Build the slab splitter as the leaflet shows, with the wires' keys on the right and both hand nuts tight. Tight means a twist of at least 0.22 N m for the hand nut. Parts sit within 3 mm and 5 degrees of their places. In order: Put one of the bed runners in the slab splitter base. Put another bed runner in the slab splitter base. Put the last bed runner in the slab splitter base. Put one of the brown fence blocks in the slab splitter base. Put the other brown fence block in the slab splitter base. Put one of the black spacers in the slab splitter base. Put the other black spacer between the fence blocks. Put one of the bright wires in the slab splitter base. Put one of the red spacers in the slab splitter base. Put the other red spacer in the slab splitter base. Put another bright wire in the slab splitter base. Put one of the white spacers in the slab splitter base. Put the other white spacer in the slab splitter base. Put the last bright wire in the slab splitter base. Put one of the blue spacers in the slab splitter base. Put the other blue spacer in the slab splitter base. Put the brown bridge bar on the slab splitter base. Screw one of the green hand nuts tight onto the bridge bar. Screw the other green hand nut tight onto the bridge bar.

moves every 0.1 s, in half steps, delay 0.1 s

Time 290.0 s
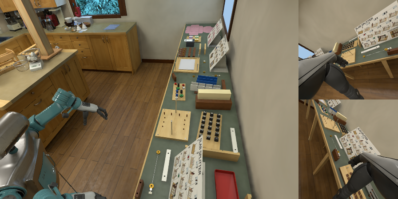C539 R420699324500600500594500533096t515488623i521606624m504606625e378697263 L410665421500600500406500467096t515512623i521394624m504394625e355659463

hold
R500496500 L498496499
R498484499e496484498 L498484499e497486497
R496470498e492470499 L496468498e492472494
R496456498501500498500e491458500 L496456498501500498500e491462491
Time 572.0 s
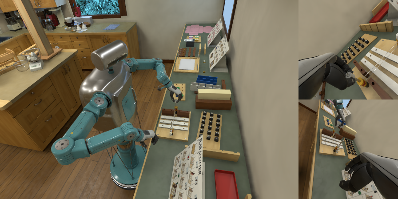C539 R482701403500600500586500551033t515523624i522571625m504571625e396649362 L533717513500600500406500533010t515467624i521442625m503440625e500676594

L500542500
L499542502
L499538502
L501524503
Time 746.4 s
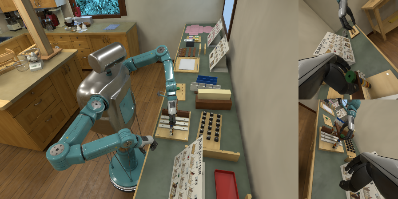C539 R480701394500600500587499550033t515523624i522570625m504571625e393650356 L519710457500600501489499599050t515486625i521420626m504421625e511628545

L497502501502448501500e499496493
L500500500502430501500e516540507
L503496497498412499500e516544489
L503498497499402497500e510542463
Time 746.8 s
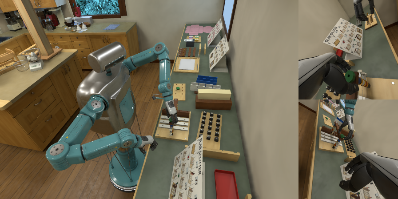C539 R480701394501600500587499550033t515523624i522570625m504571625e393649356 L518710458499600502451498587050t515486625i521420626m504421625e510625542

L502496495501396498500e501530435
L502502496501394498500e491520417
L501502498501394498500e482514409
L500502500503394499500e481526415
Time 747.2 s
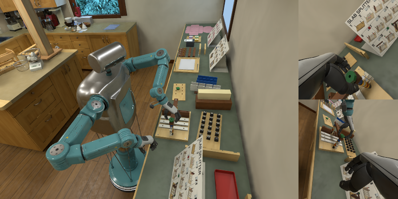C539 R480701394501600500587499550033t515523624i522570625m504571625e393649356 L519709457499600500405499531050t515486625i521420626m504421625e511632531

L499500497502394501500e489566427
L498500499502394501500e491602437
L499504502502394501500e483598440
L498504504504394502500e469556436
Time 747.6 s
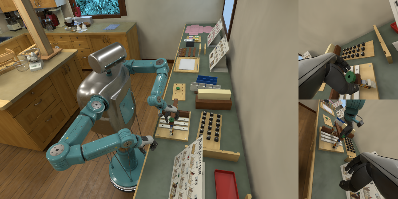C539 R480701394501600500587499550033t515523624i522570625m504571625e393650356 L519709456499600499410499456050t515486625i521420626m504421625e508645515

L497504501504400502500e463512435
L499500497503434499500e471492456
L500500500501474498500
hold
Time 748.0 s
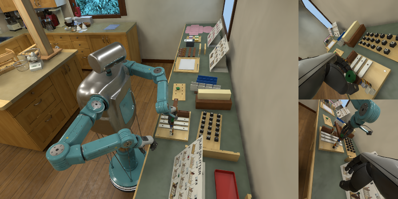C539 R480701394500600500587500550033t515523624i522570625m504571625e393650356 L519710457499600501457500410050t515486625i521420626m504421625e502651504

hold
hold
hold
hold
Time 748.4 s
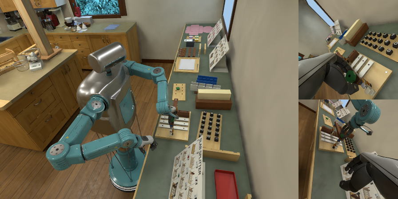C539 R480701394501600500587499550033t515523624i522570625m504571625e393650356 L519710457499600501459500409050t515486625i521420626m504421625e502650503

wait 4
Lt500494500i500505500m500505500
Lt500493500
Li500505500m500505500
Lt500495500i500506500m500505500
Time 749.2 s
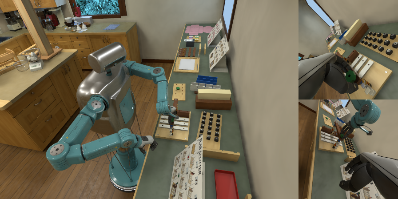C539 R480701394501600500587499550033t515523624i522570625m504571625e393650356 L519710457499600501459500409042t515482625i521424626m504424625e502650504

Lt500495500i500506500m500505500
Lt500495500i500506500m500505500
Lt500495500i500506500m500505500
Lt500498500i500501500m500505500
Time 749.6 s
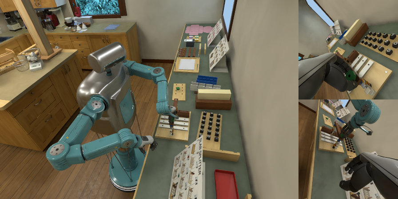C539 R480701394501600500587499550033t515523624i522570625m504571625e393650356 L519710457499600501459500409031t515476625i521430626m504430625e502650504

Lt500493498i500505498m500502499
Lt501486496i500510497m500503498
Lt502479493i500514496m501506497
hold
Lt501481494i499514496
hold
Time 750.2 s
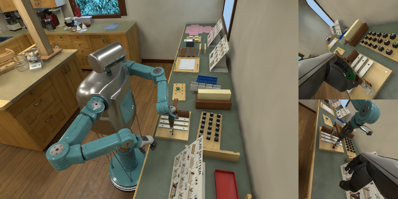C539 R480701394501600500587499550033t515523624i522570625m504571625e393650356 L519710457499600501459500409027t516473624i522431625m504431625e502650504

hold
L500498500499532502500
L500498500499564502500e523494537
L500498500498578499500e528494545
L500500500498578499500e528498550
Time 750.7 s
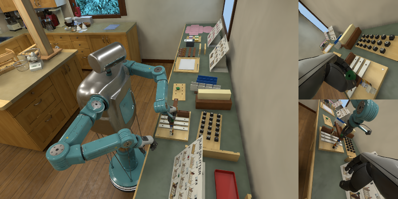C539 R480701394501600500587499550033t515523624i522570625m504571625e393650356 L519710457499600501439500420027t515474624i521431625m504431625e504650507

L501498498499578502500e528500554
L501498498499578502500
L500498500500578500500
L500498500498578499500
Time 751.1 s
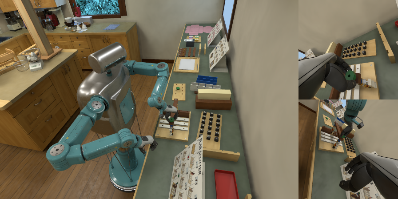C539 R480701394501600500586499550033t515523624i522570625m504571625e393650356 L519710457499600501406499467027t514474624i521431625m504432625e510649518

L500498500499578502500t503480495e517484569
L503498499499578502500e515484570
L501498498499578502500e512490571
L500498500499578502500e510498570
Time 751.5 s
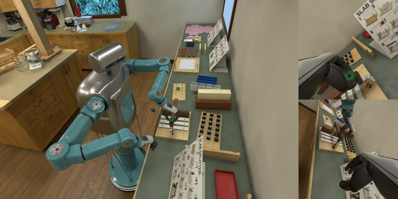C539 R480701394501600500587499550033t515523624i522570625m504571625e393650356 L519710457499600501403499524027t515474624i521432625m504432625e514646532

L500500500497578501500e506498566
L500498500497578501500
L500498500499580502500
L501500498499578502500
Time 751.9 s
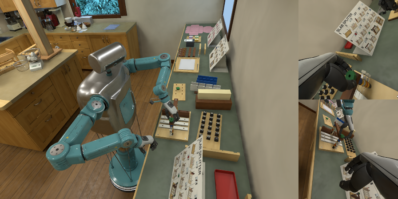C539 R480701394501600500587499550033t515523624i522570625m504571625e393650356 L519710457500600501432499573027t515474625i521432625m504432625e515645546

L501500498498578499500
L500500500498576499500
L500500500499574502500
L500500500499576502500
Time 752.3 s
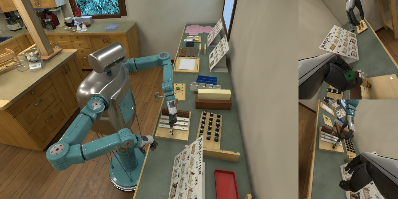C539 R480701394501600500587499550033t515523624i522570625m504571625e393650356 L519710457500600501482499598027t516474625i521432625m504432625e515646552

L500500500500578500500
L500500500500578500500
L500500500499580502500
L500500500499580502500e495524437
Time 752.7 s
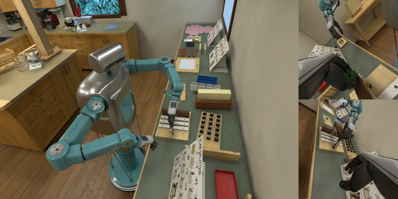C539 R480701394501600500587499550033t515523624i522570625m504571625e393650356 L519710457500600500536500593027t517474625i521432625m504432625e515655548

L499500502500580500500e492510424
L499500502500580500500e489504416
L500502500502580501500e482502409
L500502500502580501500e476494402
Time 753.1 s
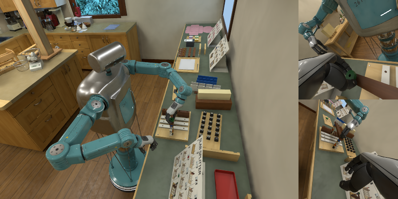C539 R480701394501600500587499550033t515523624i522570625m504571625e393649356 L520710457499600499582501558026t517473625i521431625m504432625e514659533

L500500500500580500500e466488399
L500500500501580498500e455488399
L500500500501566498500
L500500500501550498500
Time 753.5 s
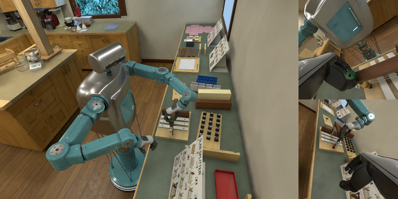C539 R480701394501600500587499550033t515523624i522570625m504571625e393650356 L520710457499600499600501504026t517473625i521431625m504432625e507657513

L502502501501542498500
L499502502503540499500t500481494m500505499
L500500500503528499500
hold
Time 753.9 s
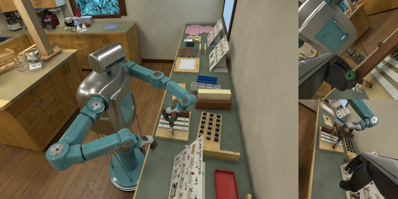C539 R480701394501600500587499550033t515523624i522570625m504571625e393650356 L520710457499600500596501470026t516473625i521431625m504432625e499657500

hold
L502500501500500500500
hold
hold
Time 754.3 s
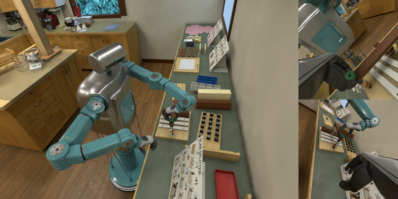C539 R480701394501600500587499550033t515523624i522570625m504571625e393650356 L520710457499600500594501466026t516473624i521431625m504432625e497657497

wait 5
Lt501482495i500514497
Lt500491498i500507499m500503499
Lt500501500i499500500m500499500
Li499499500
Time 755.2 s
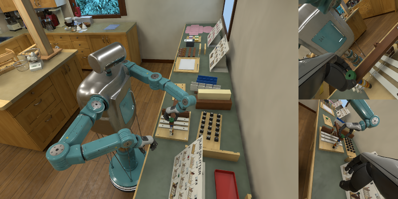C539 R480701394501600500587499550033t515523624i522570625m504571625e393650356 L520710457499600500594501466027t515473624i521431626m504432625e497657497

L500502500t500502500i500498500m500498500
Lt500502500i500498500m500498500
Lt500503500i500497500m500497500
L500500500t500510500i500492500m500491500
hold
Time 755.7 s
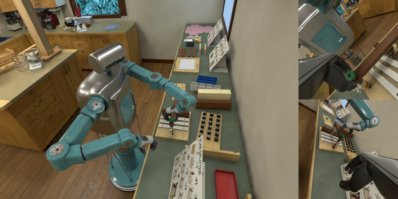C539 R480701394501600500587499550033t515523624i522570625m504571625e393650356 L520710457499600500594501466034t515477625i521427626m504428625e497657497

hold
hold
hold
hold
L500502500500478500500e528490535
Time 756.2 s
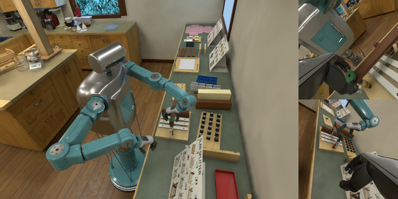C539 R480701394501600500587499550033t515523624i522570625m504571625e393650356 L520710457499600500594501466050t515485625i521420626m504421625e497657497

L500502500500446500500
L500500504502420501500
L501498503500404500500
L499498502500396500500
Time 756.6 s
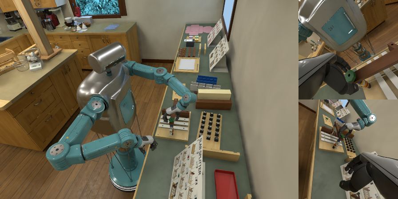C539 R480701394501600500587499550033t515523624i522570625m504571625e393650356 L520710457500600501600500507050t515485625i521420626m504420625e506655510

L497496501497392501500
L500496500497390501500
L500498500497392501500
L500500500497396501500e505456583
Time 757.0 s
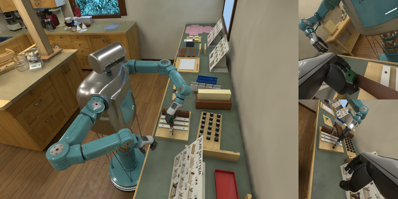C539 R480701394501600500587499550033t515523624i522570625m504571625e393650356 L520710458500600501566499575050t515485625i521420626m504420625e515653536

L498498499497408501500e498438554
L498496499497420501500e492426527
L498498499500428500500
L500498500500436500500
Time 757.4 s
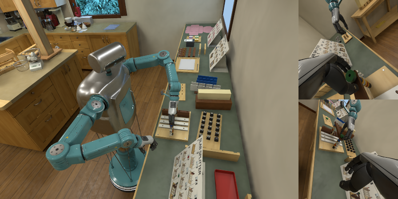C539 R480701394501600500587499550033t515523624i522570625m504571625e393650356 L520710458500600501507499600050t515485625i521420626m504420625e515642548

L498500499499442502500e483436479
L497500501499446502500e492476488
L497500501500440500500e505520502
L500500500500418500500e511540494
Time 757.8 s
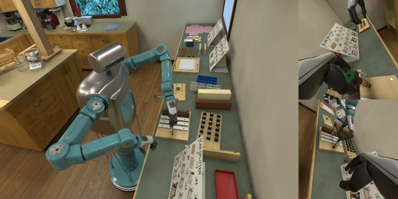C539 R480701394501600500587499550033t515523624i522570625m504571625e393650356 L519710458499600501466498594050t515485625i521420626m504420625e512629545

L503498497500400500500
L502496495501394498500
L500498496501392498500e490504414
L501500498501392498500e484506408
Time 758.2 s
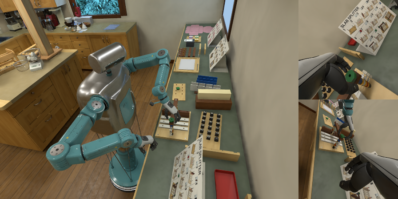C539 R480701394501600500587499550033t515523624i522570625m504571625e393650356 L519710457498600501413498549050t515485625i521420626m504420625e513635539

L502500501503392499500e478510407
L500500500503392499500e481538415
L499500497503392499500e486582428
L498504499502394501500e482592433
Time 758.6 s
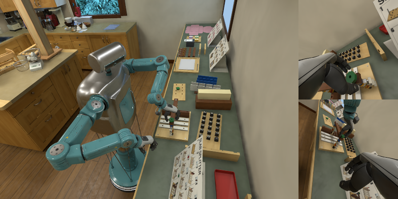C539 R480701394501600500587500550033t515523624i522570625m504571625e393650356 L520709457499600500404499472050t515485625i521420626m504420625e510638521

L499504502504394502500e473564433
L497504501504392502500e463524431
L496502500503406499500e463496440
L498498499501446498500e477488468
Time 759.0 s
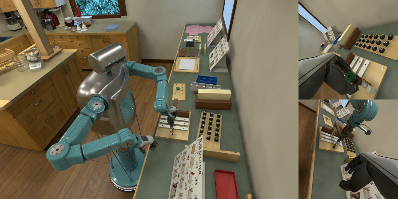C539 R480701394501600500587499550033t515523624i522570625m504571625e393650356 L519710457498600500451499413050t515485625i521420626m504420625e504652507

hold
hold
hold
hold
hold
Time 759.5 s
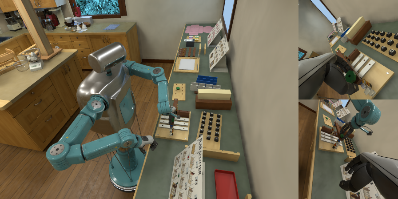C539 R480701394501600500587499550033t515523624i522570625m504571625e393650356 L519710457499600500465500406050t515485625i521420626m504420625e502650503

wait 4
Lt500497500i500501500m500501500
Lt500493500i500505500m500505500
hold
Lt500495500i500506500m500505500
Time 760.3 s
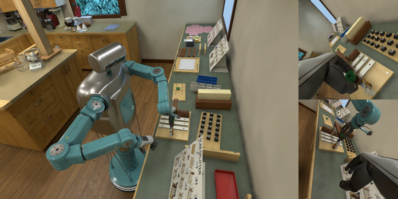C539 R480701394501600500587499550033t515523624i522570625m504571625e393650356 L519710457499600500464500407043t515481625i521423626m504423625e502650503

Lt500496500i500506500m500505500
Lt500496500i500506500m500505500
Lt500496500i500506500m500505500
Lt500496500i500507500m500505500
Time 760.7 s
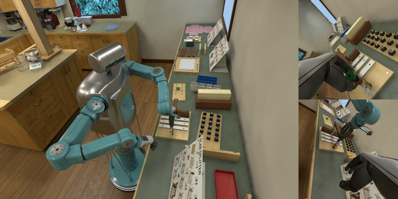C539 R480701394501600500587499550033t515523624i522570625m504571625e393650356 L519710457499600500464500407032t515476625i521430626m504429625e502650503

Lt500500499i500501500m500505500
Lt500498499i500504499m500501500
Lt501490498i500508498m500502499
Lt501483496i500512496m500504498
Lt501485497i500511497
Lt501485497i499512497
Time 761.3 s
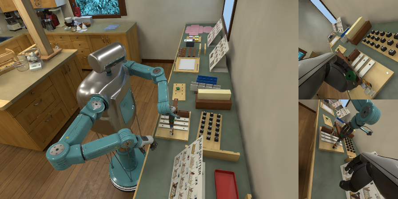C539 R480701394501600500587499550033t515523624i522570625m504571625e393650356 L519710457499600500464500407027t515475624i521432626m504432625e502650503

L500498500500518500500
L500500500500546500500t501485496e517498525
L500500500500564500500t501485496i500513497m501504499e523498537
L498500499500570500500t501484496e525504542
